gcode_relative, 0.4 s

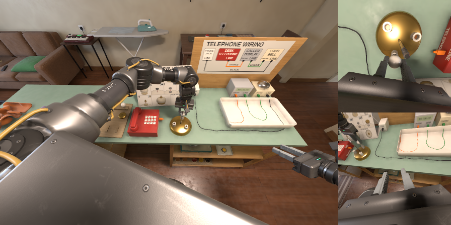R 450 -351 230, 59 50 -64, 64 -77 0, 35. L 584 112 94, 0 0 -100, -18 98 0, 33. Base. Head 22 53. Camera 119 27 708, 56 23 -80, 37 -93 0

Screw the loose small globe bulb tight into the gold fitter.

T2 G91 G1 X0.1 Y-0.4 Z-1.0 A-0.1 B0.0 C-30.8 S30.6
